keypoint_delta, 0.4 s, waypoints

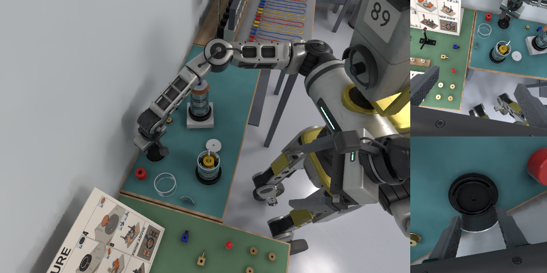R -209 823 489, -19 97 16, -63 0 -77, 50. L 182 441 199, -56 80 21, 35 0 94, 110. Base. Camera 867, 0 84 54, 100 1 0

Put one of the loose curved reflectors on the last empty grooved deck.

R501502501493501492506500508 L500500500500500500500500500 B500500500
